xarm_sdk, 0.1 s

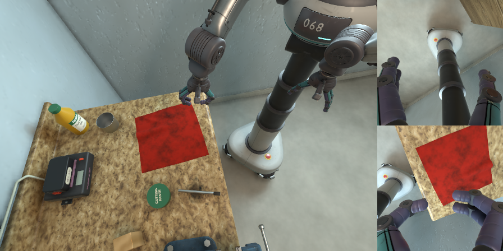R 423 -169 1150, 19 -11 -98, 57 -80 20, 24, tips 0 -18 84, 8 17 85, -8 17 85. L 225 71 1118, 0 0 -100, 0 -100 0, 83, tips 0 50 96, 8 -49 97, -8 -49 97. Camera 634 33 1569, -31 -37 -88, -60 79 -12
right.set_servo_cartesian([422.6, -169.5, 1149.7, 168.4, -5.2, 36.5])
right.set_gripper_position(246)
right.move_thumb(0.0, -18.0, 84.1)
right.move_index(7.6, 17.4, 84.8)
right.move_middle(-7.6, 17.4, 84.8)
left.set_servo_cartesian([224.8, 71.5, 1117.9, 179.9, 0.0, 0.1])
left.set_gripper_position(850)
left.move_thumb(0.0, 50.0, 96.0)
left.move_index(7.6, -49.3, 96.7)
left.move_middle(-7.6, -49.3, 96.7)

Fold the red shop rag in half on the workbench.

right.set_servo_cartesian([442.5, -163.5, 1147.6, 169.2, -9.2, 21.4])
right.set_gripper_position(249)
right.move_thumb(0.0, -18.2, 84.1)
right.move_index(7.6, 17.1, 84.7)
right.move_middle(-7.6, 17.1, 84.7)
left.set_servo_cartesian([224.2, 81.3, 1117.4, 180.0, 0.0, 0.0])
